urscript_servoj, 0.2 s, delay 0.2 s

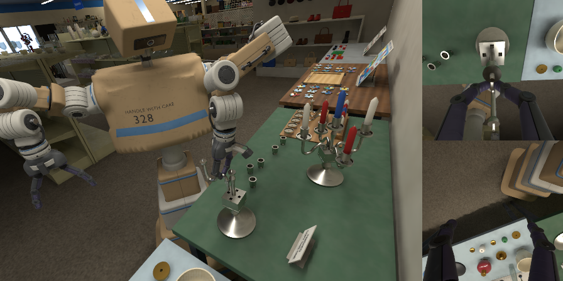R joints 141 51 -123 135 -75 26 64, 289 -323 234, 0 0 -100, -25 97 0, 126, tips 0 -74 146, 0 74 147. L joints 121 18 -115 102 -63 32 -55, 363 145 205, -13 -10 -99, 64 -76 -1, 4, tips 0 10 146, 0 -11 146. Torso joints 480. Base. Camera 841 30 637, -83 17 -53, 27 96 -12
servoj([2.4681, 0.8970, -2.1524, 2.3512, -1.3053, 0.4542, 1.1130]) # right
rq_move(0) # right
set_thumb([0.000, -0.074, 0.146]) # right
set_index([0.000, 0.074, 0.147]) # right
servoj([2.1177, 0.3185, -2.0158, 1.7844, -1.1069, 0.5594, -0.9618]) # left
rq_move(246) # left
set_thumb([0.000, 0.010, 0.146]) # left
set_index([0.000, -0.011, 0.146]) # left
set_torso([0.480])
set_base([0.000, 0.000, 0.0000])

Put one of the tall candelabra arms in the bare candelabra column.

servoj([2.1121, 0.3086, -2.0196, 1.7655, -1.1065, 0.5668, -0.9705]) # left
rq_move(255) # left
set_thumb([0.000, -0.021, 0.126]) # left
set_index([0.000, 0.032, 0.111]) # left
set_base([0.000, 0.000, -0.0001])
